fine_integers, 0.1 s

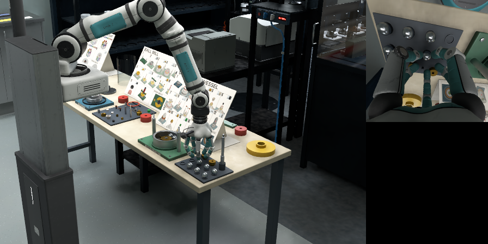R 448 -335 910, 0 0 -100, 73 68 0, 39, tips 0 -28 146, 27 -9 146, 16 22 146, -16 23 146, -26 -8 147. Base. Camera -778 -1733 1855, 58 71 -40, 78 -63 1
44789,-33502,91033,12513,28786,-10,3916,0,-2764,14608,2674,-885,14638,1604,2205,14626,-1610,2269,14613,-2648,-828,14669,0,0,0

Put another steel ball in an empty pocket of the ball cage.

44717,-33508,90584,12514,28781,-24,3834,0,-2669,14608,2531,-833,14636,1504,2113,14624,-1560,2176,14611,-2461,-777,14674,2,1,3
